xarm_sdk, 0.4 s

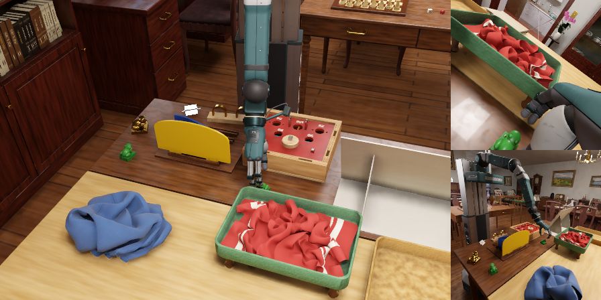R 695 52 77, 2 16 -99, 99 -16 0, 54, tips 15 13 124, 21 81 125, 4 81 125. Base. Camera 1709 157 972, -77 -16 -62, -16 99 -5
arm.set_servo_cartesian([695.1, 51.8, 76.8, -179.9, -9.1, 80.6])
arm.set_gripper_position(474)
arm.move_thumb(15.2, 12.7, 124.3)
arm.move_index(21.3, 81.4, 125.2)
arm.move_middle(4.0, 81.1, 125.1)
base.move(0.0, 0.0, 0.0)

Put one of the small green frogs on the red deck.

arm.set_servo_cartesian([694.4, 50.7, 52.5, -179.9, -9.1, 80.6])
arm.set_gripper_position(477)
arm.move_thumb(15.4, 12.4, 124.3)
arm.move_index(21.3, 81.6, 125.3)
arm.move_middle(4.0, 81.3, 125.1)
base.move(-0.2, 0.0, 0.0)
